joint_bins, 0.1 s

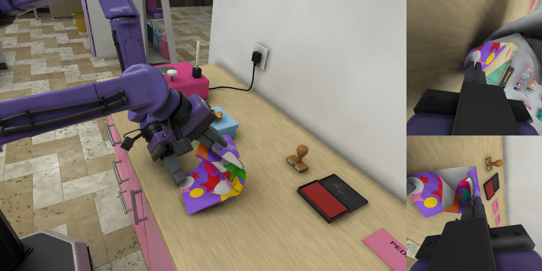R joints 82 -12 95 43 48 54 103, 678 190 161, 57 43 -70, 57 41 71, 6. L joints 115 22 10 103 -59 40 75, 589 189 17, 69 -45 -57, 47 -32 82, 3. Torso joints 790. Camera 759 -252 517, -20 77 -60, 95 30 7

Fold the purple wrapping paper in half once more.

128 124 130 120 131 127 123 1 128 128 128 128 128 128 128 19 128
